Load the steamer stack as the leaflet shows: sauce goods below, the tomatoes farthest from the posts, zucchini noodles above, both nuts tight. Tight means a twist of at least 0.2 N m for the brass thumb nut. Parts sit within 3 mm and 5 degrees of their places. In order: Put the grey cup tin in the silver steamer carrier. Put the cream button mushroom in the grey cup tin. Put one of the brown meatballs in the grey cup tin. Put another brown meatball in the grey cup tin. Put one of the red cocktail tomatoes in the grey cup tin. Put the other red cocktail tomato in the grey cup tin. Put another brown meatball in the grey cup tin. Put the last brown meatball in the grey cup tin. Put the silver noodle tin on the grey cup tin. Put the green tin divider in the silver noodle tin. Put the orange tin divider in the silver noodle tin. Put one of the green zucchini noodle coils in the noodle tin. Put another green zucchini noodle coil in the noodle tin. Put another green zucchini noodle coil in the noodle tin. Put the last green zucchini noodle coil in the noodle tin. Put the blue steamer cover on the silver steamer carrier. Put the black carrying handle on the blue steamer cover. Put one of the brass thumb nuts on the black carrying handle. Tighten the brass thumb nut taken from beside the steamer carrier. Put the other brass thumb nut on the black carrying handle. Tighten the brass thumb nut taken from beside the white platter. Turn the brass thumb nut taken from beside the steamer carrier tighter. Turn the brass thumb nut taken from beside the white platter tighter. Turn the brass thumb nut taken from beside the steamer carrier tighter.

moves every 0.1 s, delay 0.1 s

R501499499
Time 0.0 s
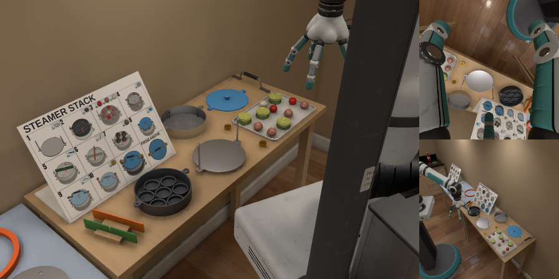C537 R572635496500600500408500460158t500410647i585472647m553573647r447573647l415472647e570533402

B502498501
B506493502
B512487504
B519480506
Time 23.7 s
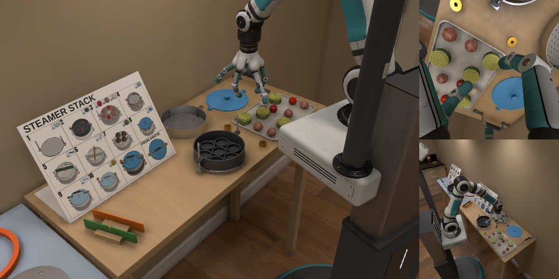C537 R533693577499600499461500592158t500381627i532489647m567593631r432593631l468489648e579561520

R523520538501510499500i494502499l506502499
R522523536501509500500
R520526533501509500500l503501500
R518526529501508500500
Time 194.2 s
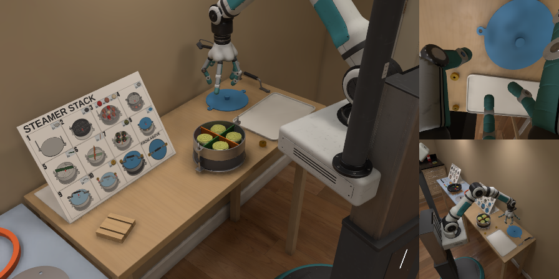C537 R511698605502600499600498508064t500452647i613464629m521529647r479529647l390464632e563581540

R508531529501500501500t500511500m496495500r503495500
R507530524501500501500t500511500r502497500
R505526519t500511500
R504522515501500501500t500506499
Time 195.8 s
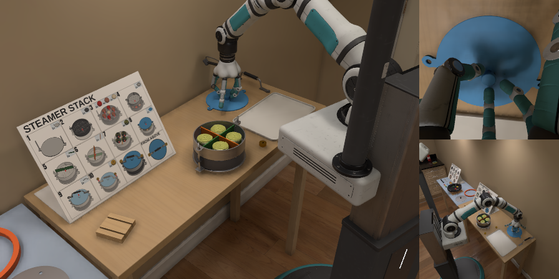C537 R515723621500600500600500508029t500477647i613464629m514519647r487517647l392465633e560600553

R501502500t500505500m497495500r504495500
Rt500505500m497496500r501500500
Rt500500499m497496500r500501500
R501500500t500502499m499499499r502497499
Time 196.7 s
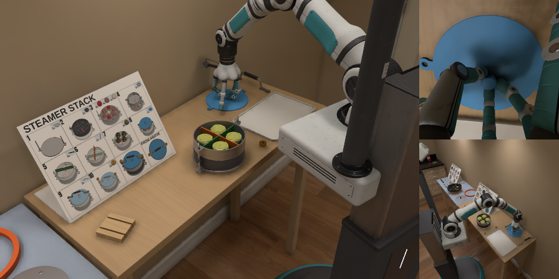C537 R514725621500600500600500508018t500483646i608465634m510514646r490514647l395466636e559600553

R501498499i494502505r509487492l504501503
R501494498i494502505
R501489496
R501483492
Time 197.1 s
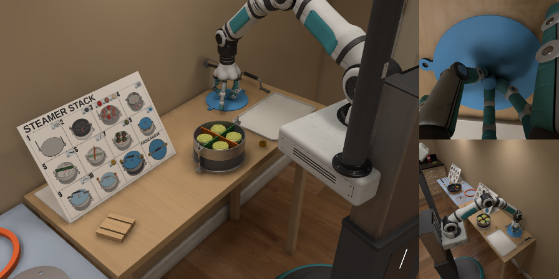C537 R514723621500600500600500508018t500483646i601467639m510513646r491514647l399467639e560599552

R500478487500499500500
R499470482r508487492l501501501
R499465478
R499463476500499500500
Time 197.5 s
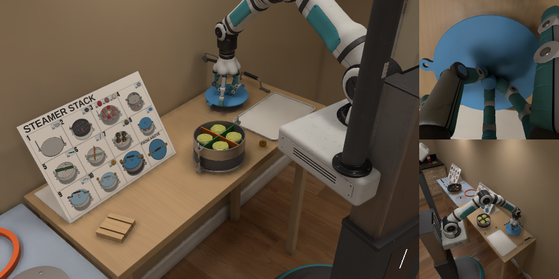C537 R514713614500600500600500509018t500483646i600468640m510513646r491514647l400467640e562588545

R499464474
R499467473499499500500
R498471471
R497475468500499500500
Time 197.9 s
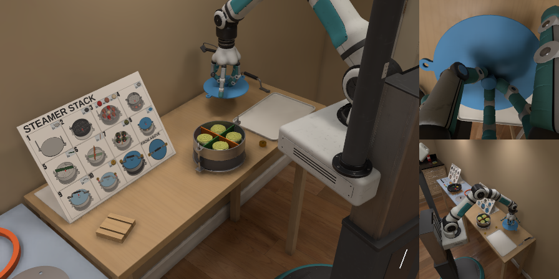C537 R513698603500600500599500510018t500483646i600468640m510513646r491514647l400468640e565576535

R498479466500499500500
R498483463499499500500r507486492
R497487461499499500500
R497491458
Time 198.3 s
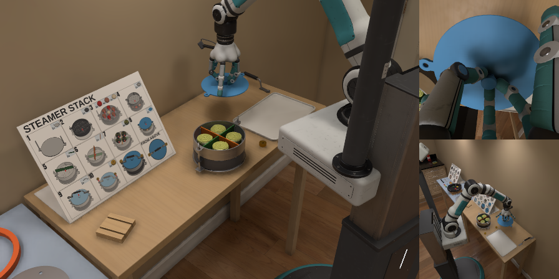C537 R511690587500600500599500512018t500483646i600468640m510513646r491513647l400468640e568567524

R497494455500499500500
R497497452500498500500
R496499450
R496500448499499500500
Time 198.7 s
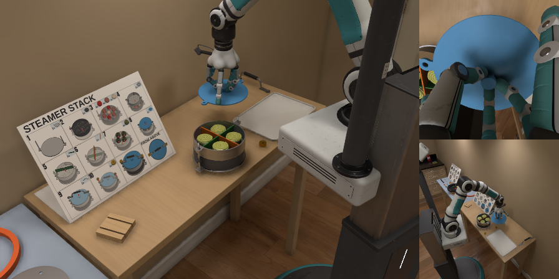C537 R509689567500600501599500513018t500483646i600468640m510513646r491513647l400468640e570562513

R496500448499499500500
R497501451499499500500
R497503454
R497504459499499500500
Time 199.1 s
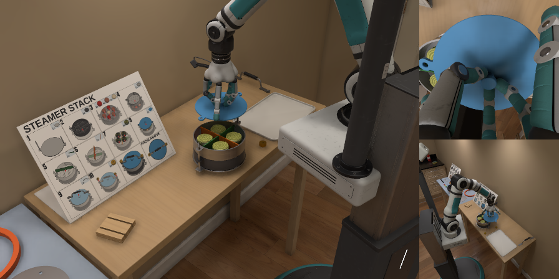C537 R507690544500600501599499515018t500483646i600468640m510513646r491513647l400468640e572558504

R497504465
R499505472500499501500
R500505478
R500505485
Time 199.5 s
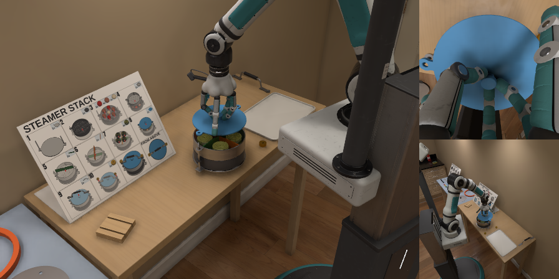C537 R506692530500600501599500516017t500483646i600468640m510513646r490513647l400468640e572558500

R500504491499500500500
R501502496
R501500499
hold
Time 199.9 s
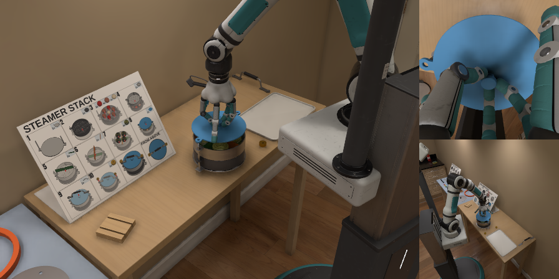C537 R505694527500600500599500516017t500483646i600468640m510513646r490513647l400468640e571558500

hold
R502500500499501500500
R502501500498502500500
R502501501
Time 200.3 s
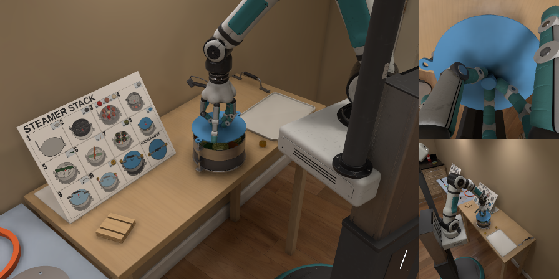C537 R505695527500600499599500515017t500483646i600468640m510513646r490513647l400468640e571558500

R501502501
R501502500
R501501499
R502501499
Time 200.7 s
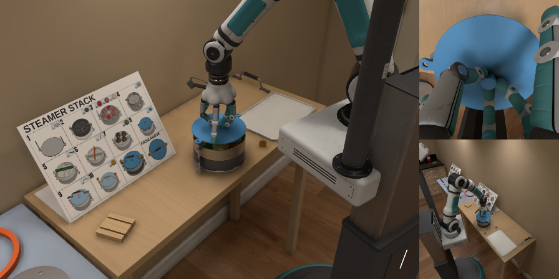C537 R505696527500600498599500515017t500483646i600468640m510513646r491513647l400468640e570559501

R502503500
R502504500
R501505500
R501507500
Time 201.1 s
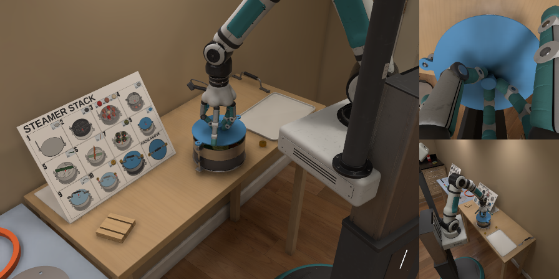C537 R505698527500600498599500515017t500483646i600468640m510513646r491513647l400468640e568559501

R501508500m492490493r506486492
R502506499
R502504499
R502502500
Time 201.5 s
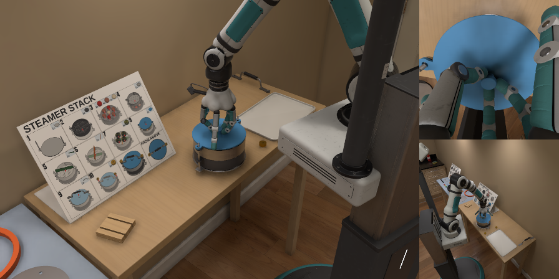C537 R506702527500600498599500515017t500483646i600468640m509513646r490513647l400468640e566561502

R501500500
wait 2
Rt500512493m494492495r505489494
R501498500t500504498m498497498r502496498
Rt500499500m500501500r500501500
R502497500
R503493504m500501500r499501500
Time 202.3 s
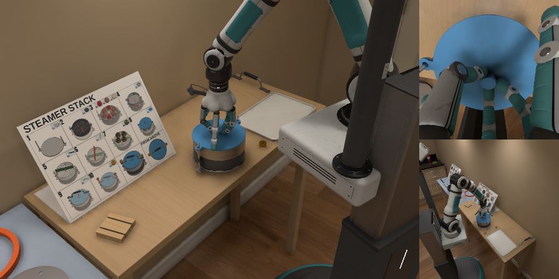C537 R505701527500600498599500515021t500481647i600468640m510515647r489515647l400468640e566561502

R504488509t500500499m501501499
R507486519500499500500t500498499m502502499r498502499
R510487530500497500500t500494499i504499497m504505500r496506499l496499497
R513490541500496500500t500493501i507498494m505506501r495507500l492497493
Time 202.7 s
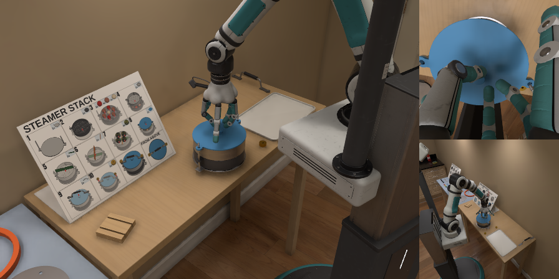C537 R508696535500600498599500517026t500478646i600467640m512517646r487516646l400468640e570559504

R515492549500494500500t500495500i510497492m504505501
R516494552500493500500i509497493r498503500l494498495
R516495552501493500500t500499500i507498494l495498496
R516496552501493500500l489497491
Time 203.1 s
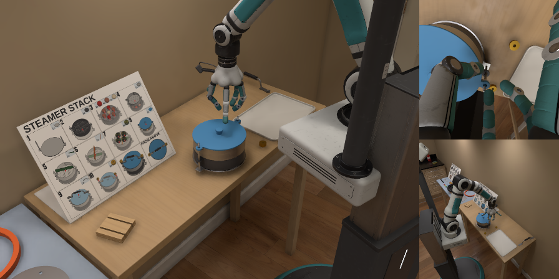C537 R514694558500600498597501526037t500473646i611464631m515521647r484522646l396466637e572561512

R517497552501492500500i502499498l491497492
R517498553501492500500i504499496
R516498553501492500500i504499496
R516499553501492500500l497499497
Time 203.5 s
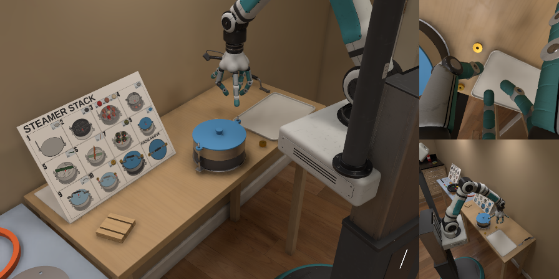C537 R520693581500600498593501538038t500473647i611464631m515521647r484522646l389464631e572565523

R516499552501491500500i503499497
R517500552501491500500
R517501552501492500500
R516504552501492500500
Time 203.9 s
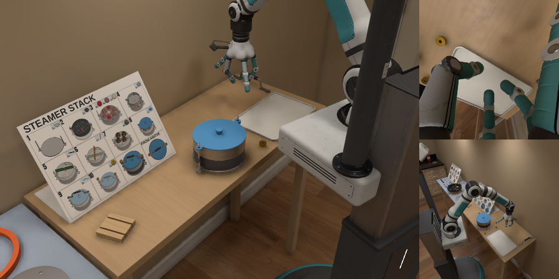C537 R527694605500600498587501549038t500473647i612464630m515521647r484522646l389464631e572572535

R516505552501492500500i502499498
R516508552501492500500
R516511551501492500500
R515515550501493500500i500500499
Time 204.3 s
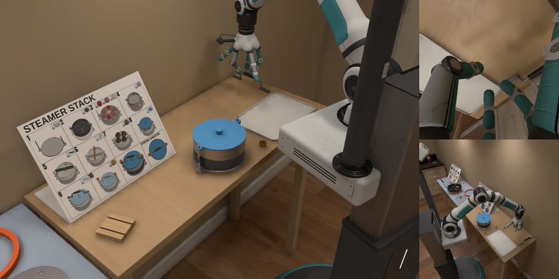C537 R534697628500600499580500560038t500473647i613463629m515521647r484522646l389464631e573584549

R515517548501493501500
R514519543501494501500
R512520537502495500500i503499497
R509518530502496500500i504499496
